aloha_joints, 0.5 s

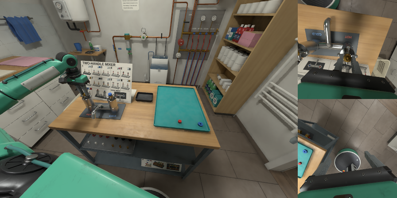R joints 103 82 -82 122 -77 106 -103, 420 -421 1042, 0 0 -100, -57 -82 0, 110. L joints 42 86 -30 99 89 -103 -158, 468 596 976, 0 0 -100, -18 98 0, 25. Torso joints 561. Base. Camera 133 29 1361, 71 26 -65, 35 -94 0
[0.736, 1.503, -0.521, 1.734, 1.555, -1.790, -2.758, 0.22, 1.792, 1.434, -1.422, 2.132, -1.344, 1.859, -1.802, 1.00, 0.561, 0.000, 0.000, 0.000]

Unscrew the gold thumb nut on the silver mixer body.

[0.737, 1.503, -0.514, 1.734, 1.557, -1.796, -2.494, 0.17, 1.793, 1.435, -1.422, 2.133, -1.344, 1.858, -1.802, 1.00, 0.561, 0.000, 0.000, 0.000]
